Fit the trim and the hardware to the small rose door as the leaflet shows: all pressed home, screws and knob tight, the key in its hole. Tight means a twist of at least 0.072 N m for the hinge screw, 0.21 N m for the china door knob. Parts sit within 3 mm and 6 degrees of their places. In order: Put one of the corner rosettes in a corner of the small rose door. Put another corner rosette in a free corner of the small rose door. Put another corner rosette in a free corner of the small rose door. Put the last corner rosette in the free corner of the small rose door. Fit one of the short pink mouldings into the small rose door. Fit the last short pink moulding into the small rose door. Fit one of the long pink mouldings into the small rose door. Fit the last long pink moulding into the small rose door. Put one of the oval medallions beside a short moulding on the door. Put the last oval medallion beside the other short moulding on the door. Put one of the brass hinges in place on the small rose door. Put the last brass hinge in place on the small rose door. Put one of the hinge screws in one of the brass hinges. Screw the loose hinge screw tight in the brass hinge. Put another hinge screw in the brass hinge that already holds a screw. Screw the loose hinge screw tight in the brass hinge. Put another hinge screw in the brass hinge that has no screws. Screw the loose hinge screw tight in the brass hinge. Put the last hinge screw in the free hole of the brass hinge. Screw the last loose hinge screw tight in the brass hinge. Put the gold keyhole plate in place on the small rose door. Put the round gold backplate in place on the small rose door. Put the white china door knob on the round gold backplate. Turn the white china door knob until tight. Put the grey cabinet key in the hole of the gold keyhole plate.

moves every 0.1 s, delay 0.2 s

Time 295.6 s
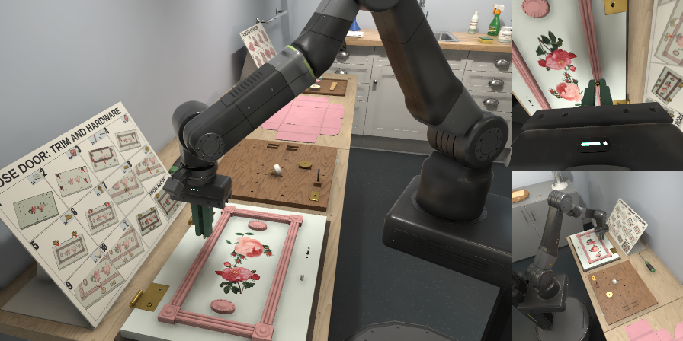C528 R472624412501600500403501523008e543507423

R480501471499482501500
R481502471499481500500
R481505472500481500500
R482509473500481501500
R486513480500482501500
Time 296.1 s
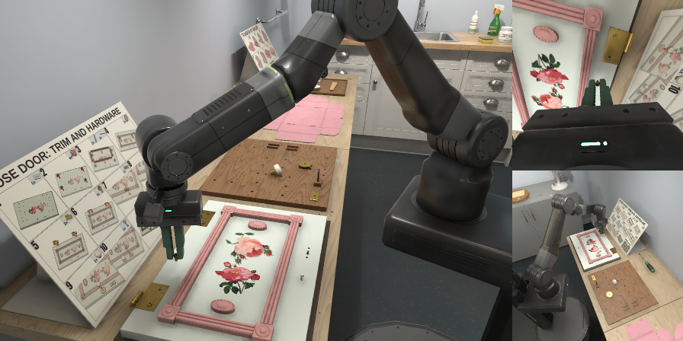C528 R460625395501600500401501487008e537518414

R492514487499484500500
R497511493499489500500
R499505498500494501500
hold
R501500501
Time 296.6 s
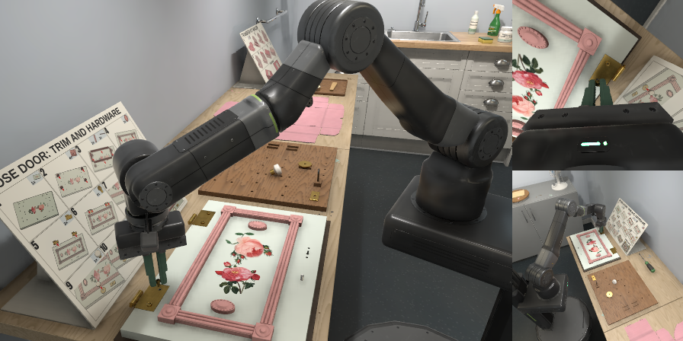C528 R456632388500600500407500462008e533526410

R502500501500500500500
hold
R501498500
hold
hold
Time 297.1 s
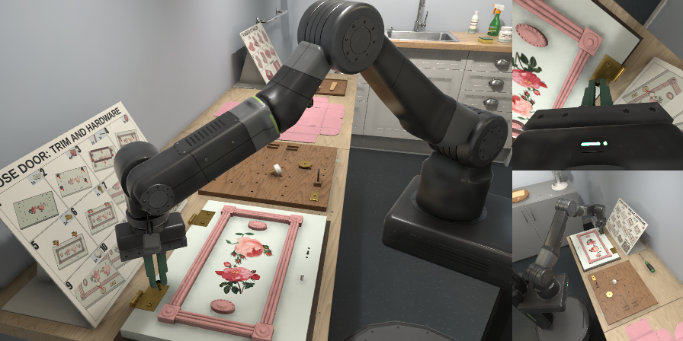C528 R456632388500600500407500462008e533526410

hold
hold
hold
R502499502
hold
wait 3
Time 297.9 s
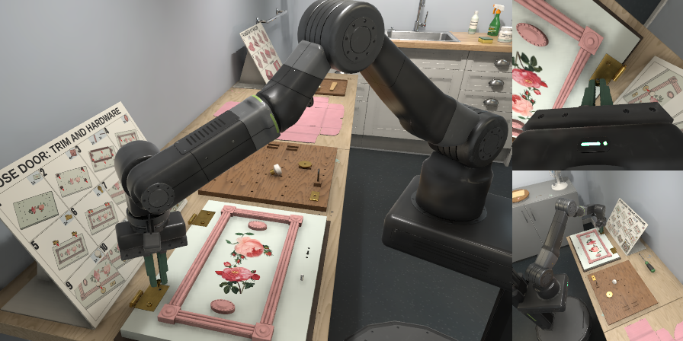C528 R456632389500600500407500462008e533525410

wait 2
R501501500
R501503500
R501504500
R502504500
R502505500
R501505500
hold
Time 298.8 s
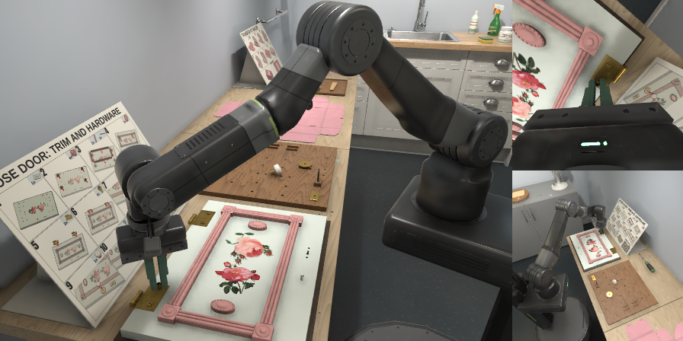C528 R456634389500600500407500462008e532527409

hold
R501501500500522500500
R501501500500543500500
R501501500500550501500
R501501500500551501500
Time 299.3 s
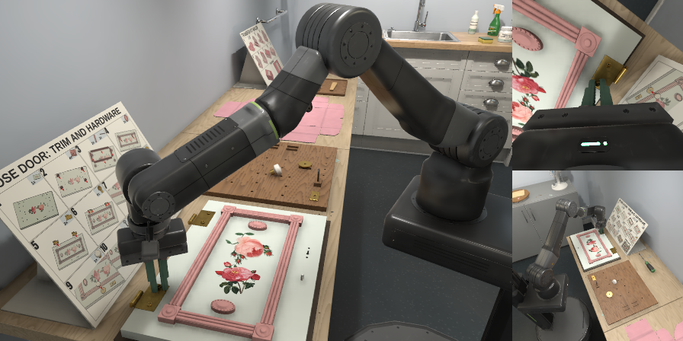C528 R456635389500600500401500484008e532527409

R501501500500552500500
R501501500499552500500
R501500500499551500500
R501500500500551500500
R501500500500551500500
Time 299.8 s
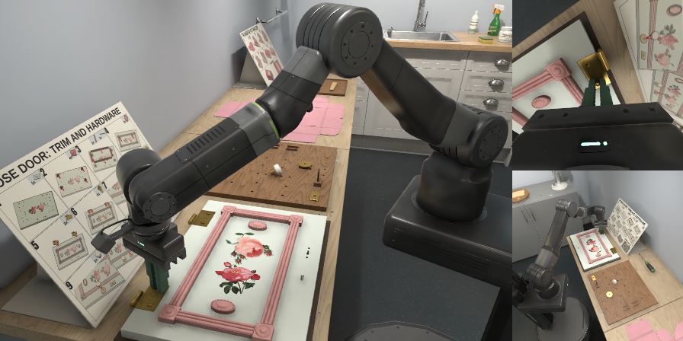C528 R456635389500600500431500573008e532527409

R501500500500551500500
R501500500500551500500
R501500500500551500500
R501500500500551500500
R501500500500551501500
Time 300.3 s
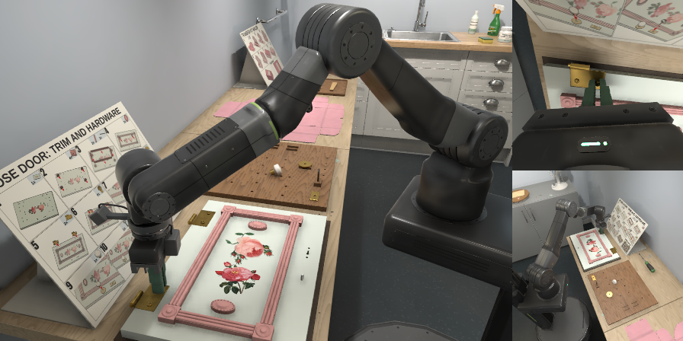C528 R456635388500600501522499597008e532527409

R501500500500551501500
R501500500499551500500
R501500500499551500500
R501499500500551500500
R501499500500551500500
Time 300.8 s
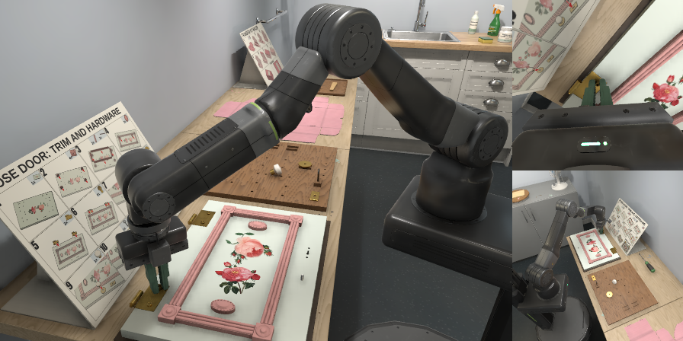C528 R456635388501600500594499535008e532527409

R501499500500551501500
R501499500500551501500
R501499500500547500514
R501499500500532500506
R501499500500515500500
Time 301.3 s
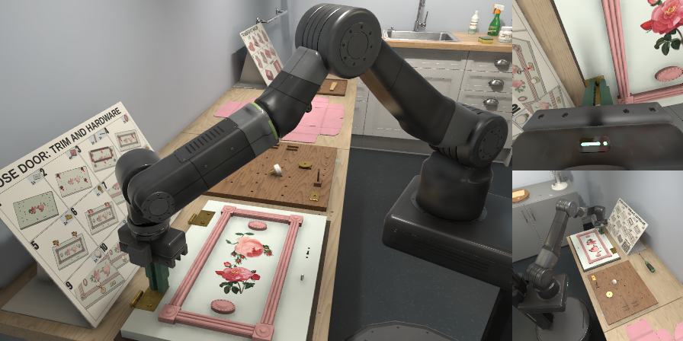C528 R456635388500600500582500442008e532527409

hold
hold
R501499501500500501500
hold
hold
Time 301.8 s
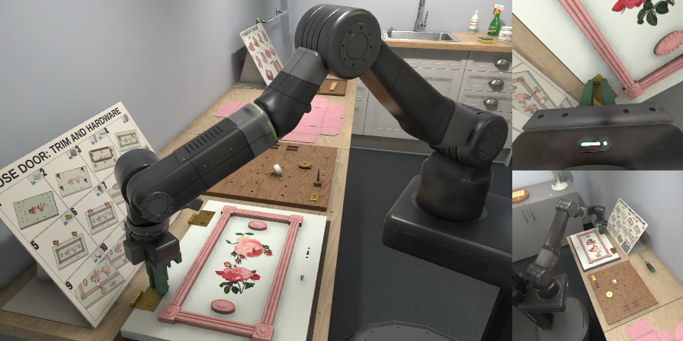C528 R456635388501600500567499426014e532527409

hold
R501499500500477500500
R502499500500455500500
R502499500500448500500
R501499501500447500500
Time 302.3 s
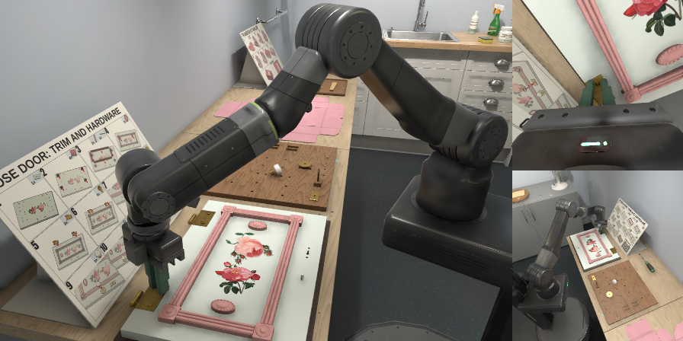C528 R456635388500600500588500453014e532527409

R501499501500447500500
R501499501500447500500
R501499500500447500500
R501499500500448500500
R501499500500448500500
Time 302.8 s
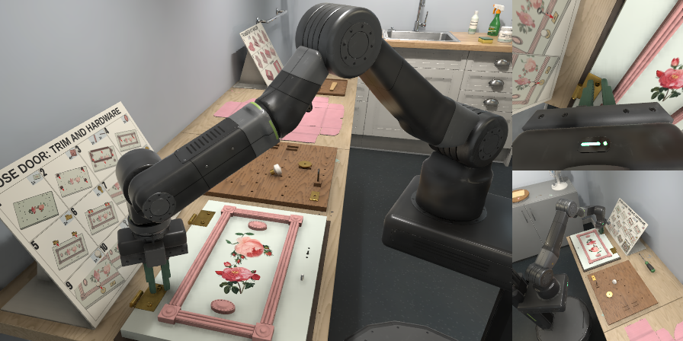C528 R456635388500600500586500551014e532527409

R501499501500447500500
R501499501500447500500
R501499500500447500500
R501499500500447500500
R501499500500447500500
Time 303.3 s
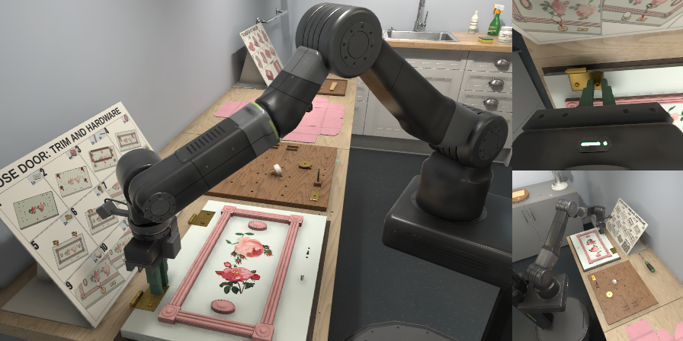C528 R456635388500600500503500600014e532527409

R501499501500447500500
R501499501500447500500
R501499500500448500500
R501499500500448500500
R501499500500447500500
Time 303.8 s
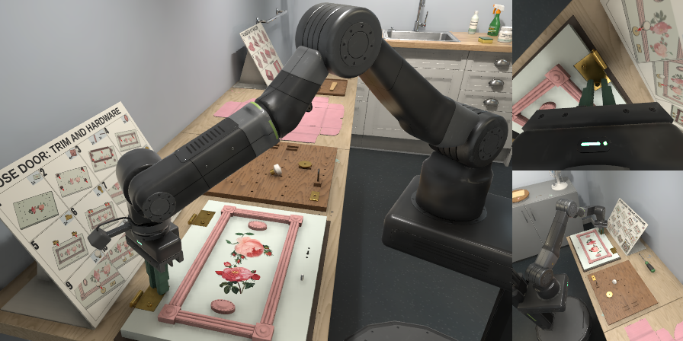C528 R456635388500600500416500555014e532527409

R501499500500447500500
R502499500500447500500
R502499501500447501500
R501499501500447501500
R501499500500447500500
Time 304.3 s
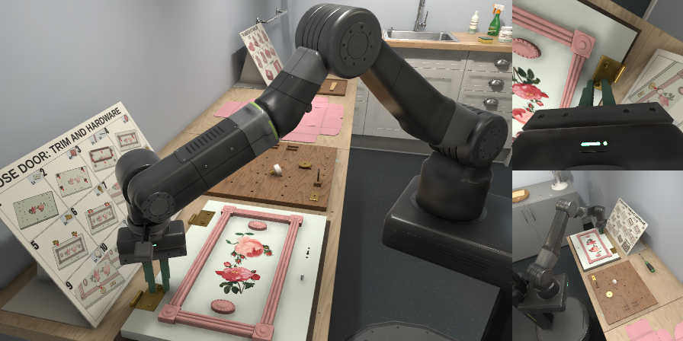C528 R456635388500600500410500457014e532527409

R501499500500447500500
R501499500500448500500
R501499501500448500500
R501499501500450500486
R501499500500466500500
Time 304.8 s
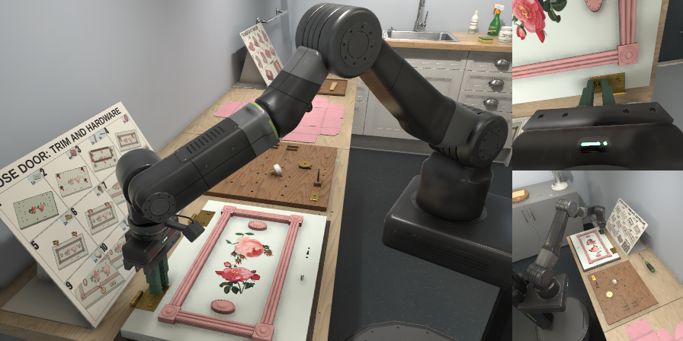C528 R456635388500600500488500401014e532527409

R501499500500489500500
R501499500499518500500
R501499500500541500500
R501499500500551500500
R501499500500553500500
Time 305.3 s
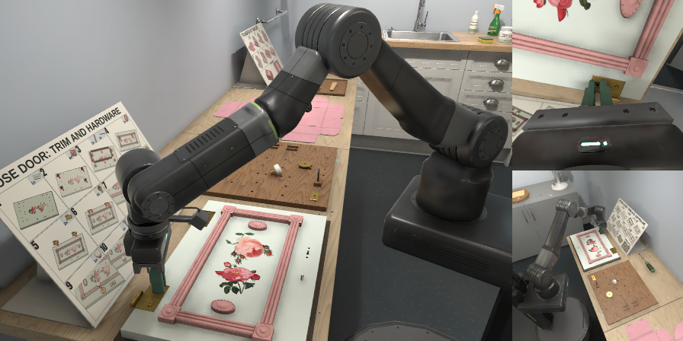C528 R456635388500600500487500401008e532527409

R501499500500553500500
R501499500500552501500
R501499500500552501500
R501499500500553500500
R501499500500553500500
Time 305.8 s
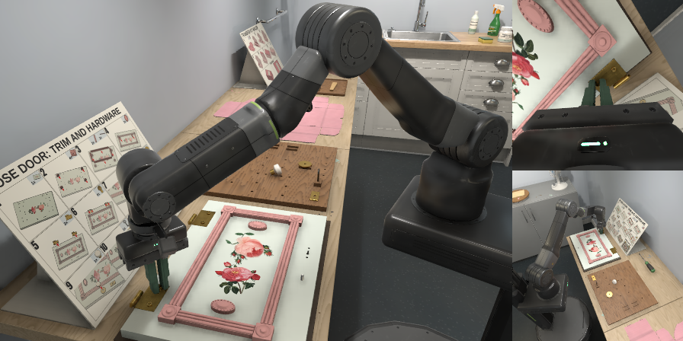C528 R456635388500600500409500458008e532527409

R501499500500553500500
R501499500500552500500
R501499500500552500500
R501499500500553500500
R501499500500553501500
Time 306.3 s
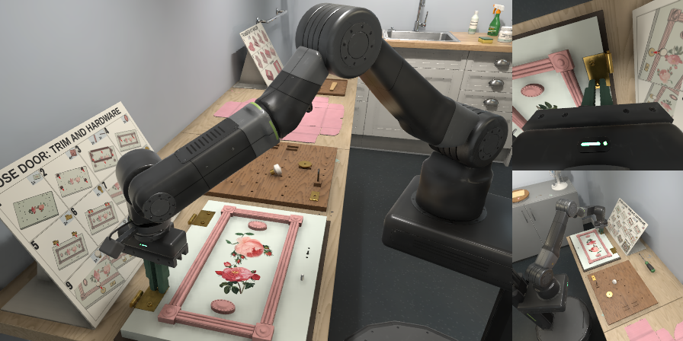C528 R456635388500600500417500555008e532527409

R501499500500553501500
R501499500500552500500
R501499500499552500500
R501499501500553501500
R501499501500553500500
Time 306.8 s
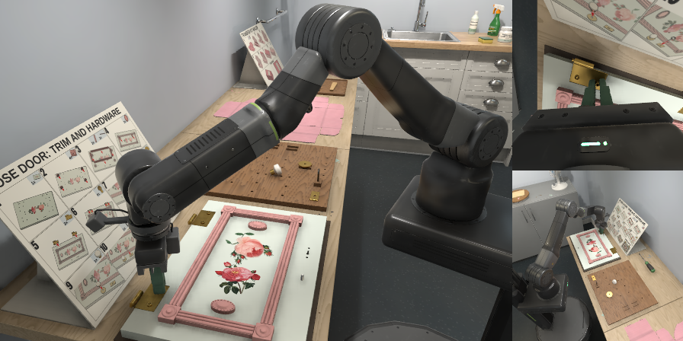C528 R456635388500600500503500600008e532527409

R501499500500553500500
R501499500500553500500
R501499501500552500500
R501499501500552501500
R501499501500553501500
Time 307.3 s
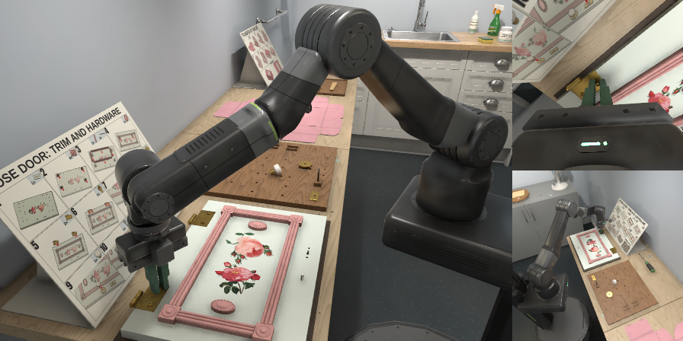C528 R456635388501600500586499550008e532528409

R501499501500553500500
R501499501500552500500
R501499501500552500500
R501499501500550500515
R501499500500533500506
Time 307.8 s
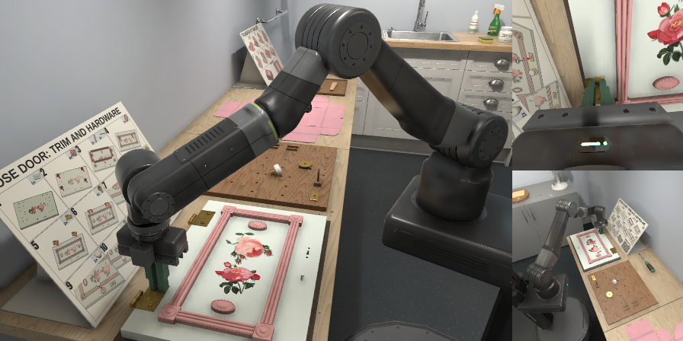C528 R456635388500600500588499453008e532527409

R501499500500515500500
R501499501500505500500
hold
R502499500
hold
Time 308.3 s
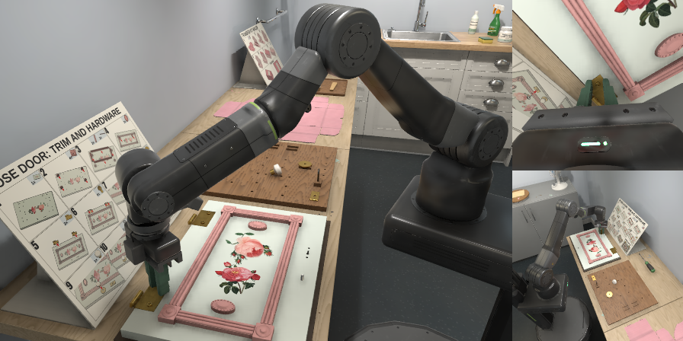C528 R456635389501600500569499427014e532527410

hold
hold
R501499500500478500500
R501499500500455500500
R501499501500448500500
R501499501500448500500
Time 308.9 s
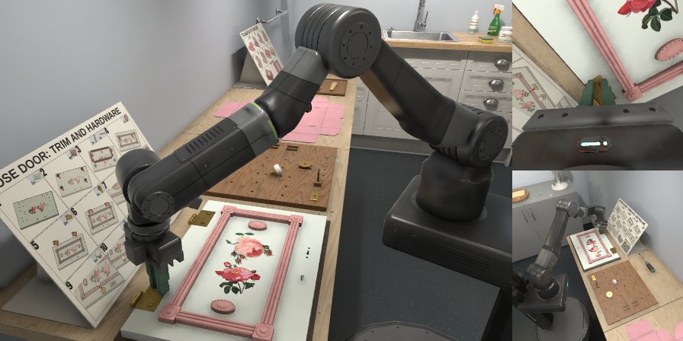C528 R456635388501600500584499446014e532527409

R501499500500447500500
R501499500500447500500
R501499500500448500500
R501499501499448500500
R501499501499447500500
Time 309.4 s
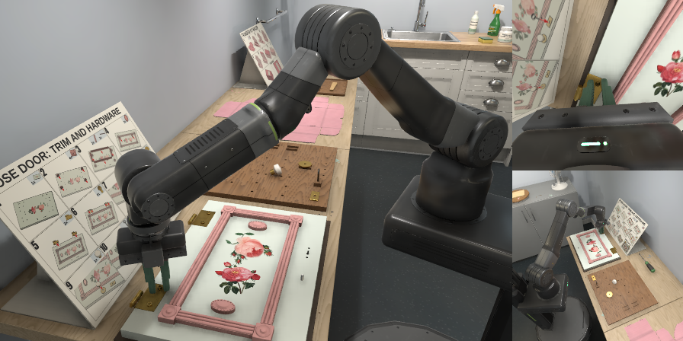C528 R456635388500600501590499543014e532528409

R501499501500447500500
R502499500500448500500
R502499500500448500500
R501499500500447501500
R501499500500447501500
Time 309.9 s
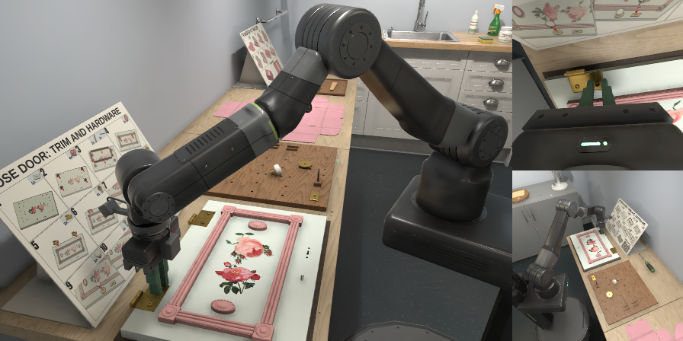C528 R456635388500600500512500599014e532527409

R501499500500448500500
R501499500500448500500
R501499500500447500500
R501499501500447500500
R501499501500448500500
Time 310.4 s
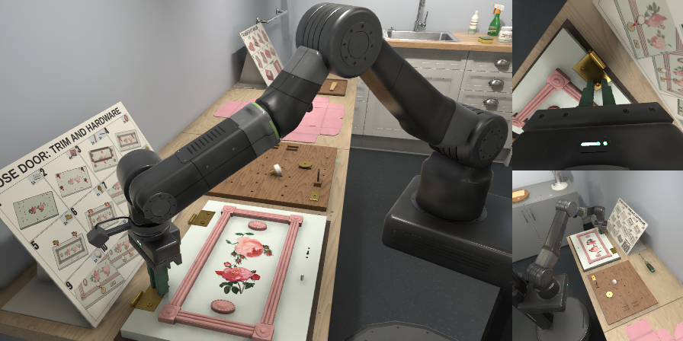C528 R456636388500600500422500563014e532527409

R501499500500448500500
R501499500500447500500
R501499500500447500500
R501499500500448501500
R501499500500448501500
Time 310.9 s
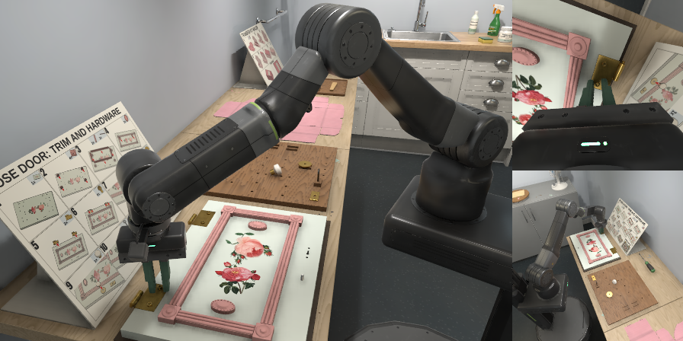C528 R456636388500600500406500467014e532527409

R502499501500447500500
R501499501500447500500
R501499500500448500500
R501499500500451500486
R501499500500467500500
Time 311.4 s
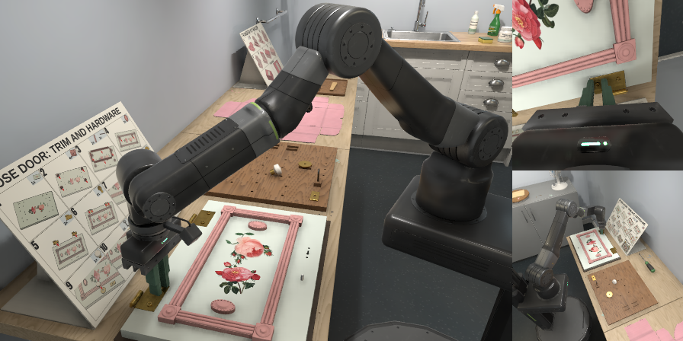C528 R456636388500600500478500402014e532527409

hold
R501499500499517500500
R501499500500542500500
R501499500500551500500
R501499500500552501500
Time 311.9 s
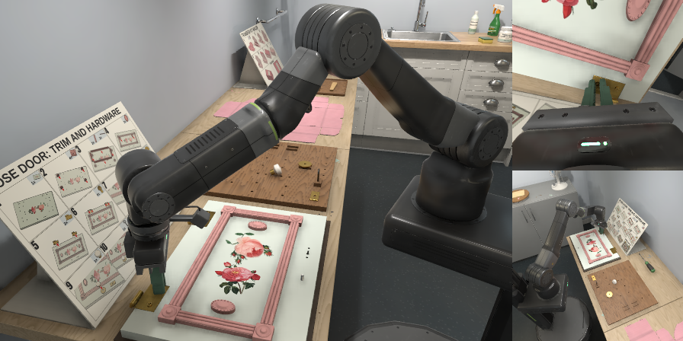C528 R456636388501600500497500400008e532528409

R501499500500553501500
R501499500500553500500
R501499500500552500500
R501499500500552500500
R501499500500553500500
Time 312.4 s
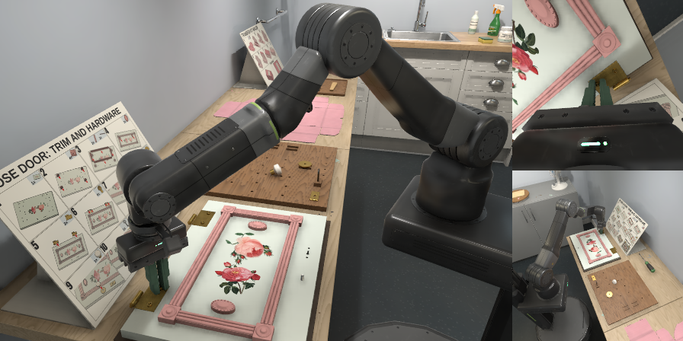C528 R456636388500600500413500450008e532527409

R501499501500553500500
R501499501500552500500
R501499501500552500500
R501499500500553500500
R502499500500553500500
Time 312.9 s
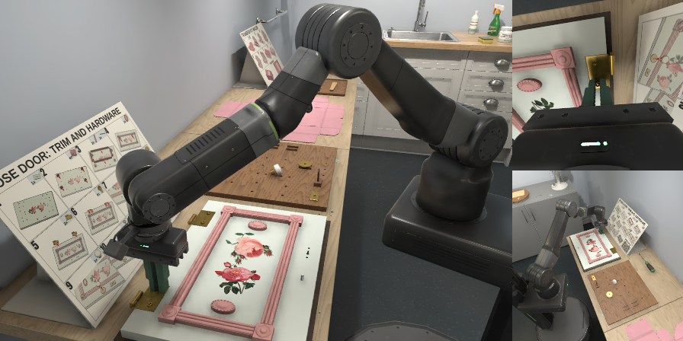C528 R456636388500600500411500547008e532527409

R502499500500553501500
R502499500500552500500
R502499501500552500500
R502499501500553500500
R502499501500553500500
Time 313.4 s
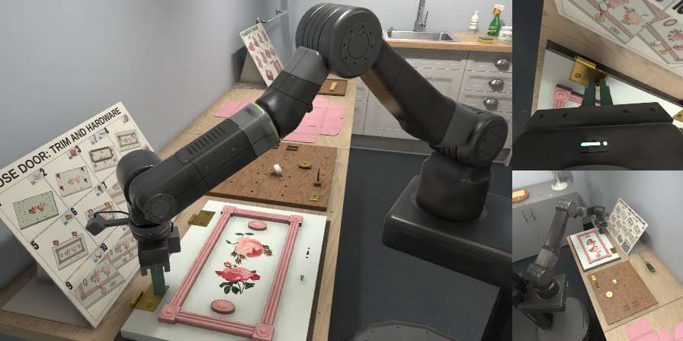C528 R456636388500600500493500600008e532527409

R502499500500552500500
R502499500500552500500
R502499500500553500500
R502499500500553500500
R502499500500552500500
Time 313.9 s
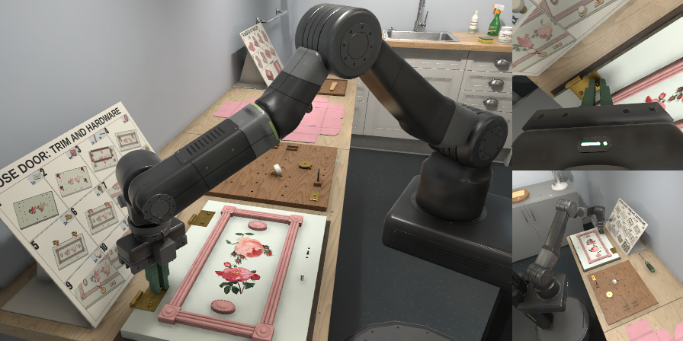C528 R456636388500600500581500559008e532527409

R502499500500552500500
R502499500500553500500
R501499500500553500500
R501499500500549500514
R501499500500533500506
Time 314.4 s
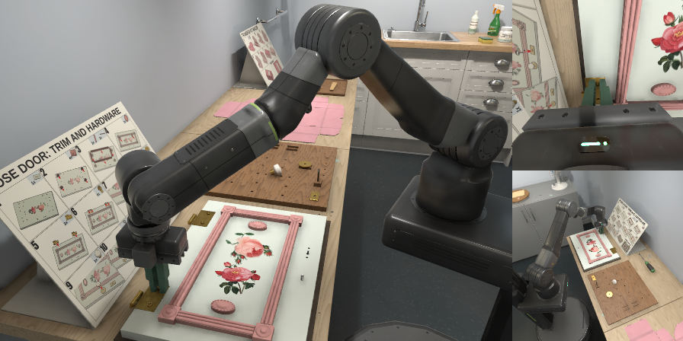C528 R456636388501600500593500462008e532528409

R502499500500515501500
R502499500500505501500
hold
hold
hold
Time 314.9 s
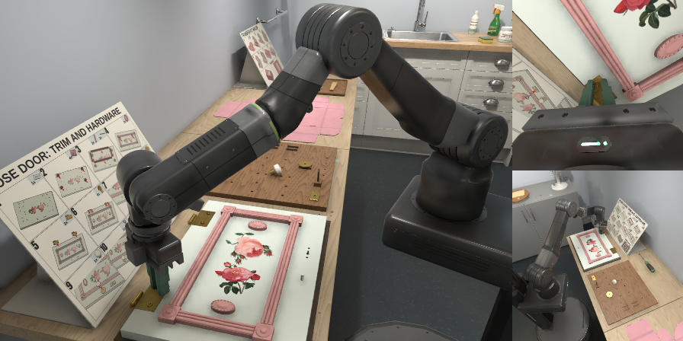C528 R456636388500600500569500428014e532527409

hold
R501499501499478500500
R501499501500455500500
R501499501500448500500
R501499500500447500500
R501499500500447500500
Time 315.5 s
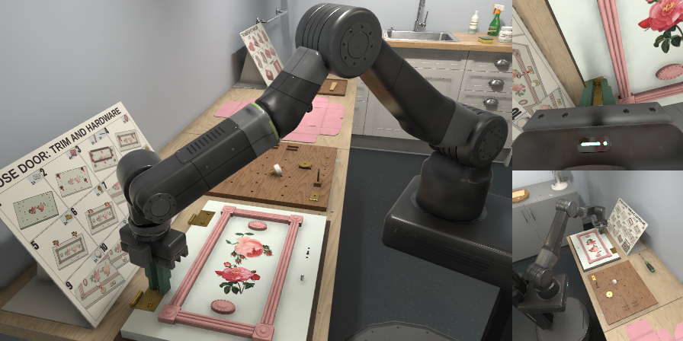C528 R456636388500600500596500473014e532527409

R501499500500447500500
R501499500500448500500
R501499501500448500500
R501499500500447500500
R501499500500447500500
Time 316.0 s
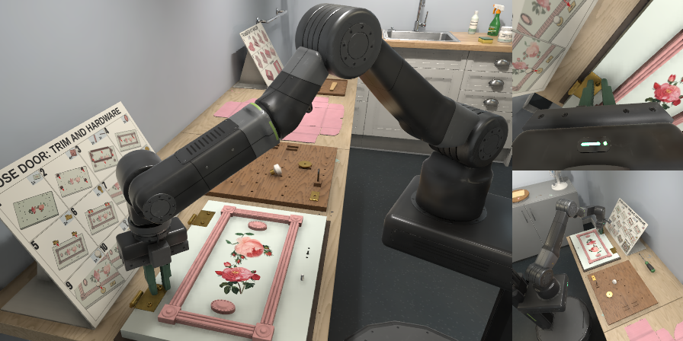C528 R456636388500600500573500568014e532527409

R501499500500447500500
R501499501500448500500
R501499501500448500500
R501499500500447500500
R501499500500447500500
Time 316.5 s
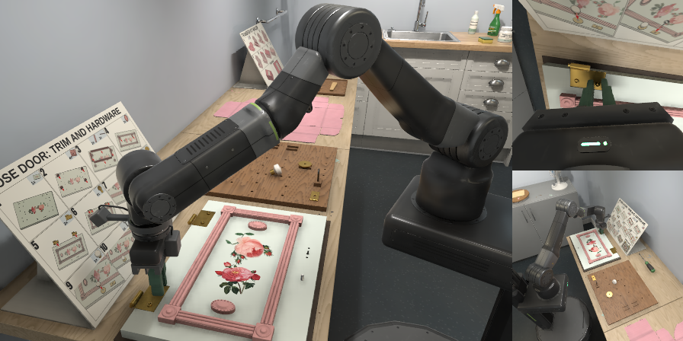C528 R456636388500600500481500598014e532527409

R501499500500447500500
R501499501500448500500
R501499501500448500500
R501499500500447500500
R501499500500447501500
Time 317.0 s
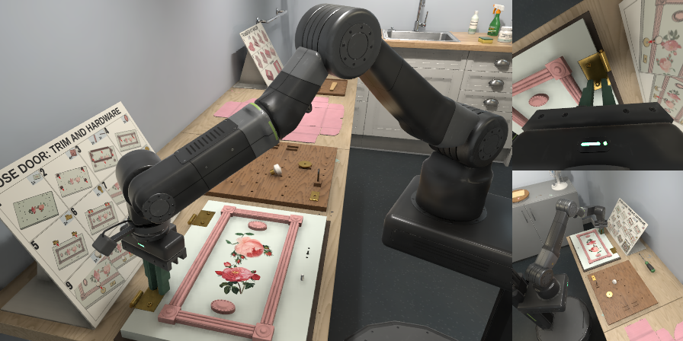C528 R456636388500600500407500536014e532527409

R502499500500447501500
R502499500500447500500
R501499500500448500500
R501499501500448500500
R501499501500447500500
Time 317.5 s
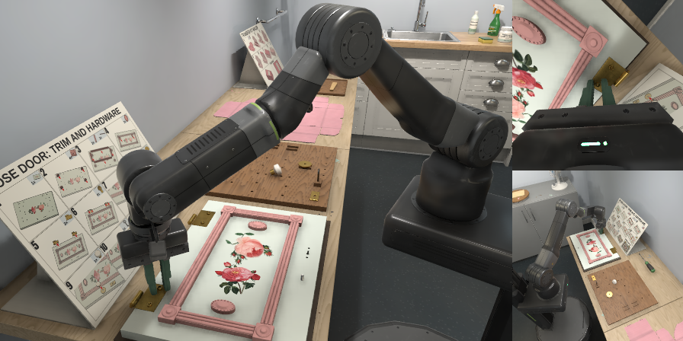C528 R456636388500600500421500439014e532527409

R501499500500447500500
R501499500500448500500
R501499500500451500486
R501499501499467500500
hold
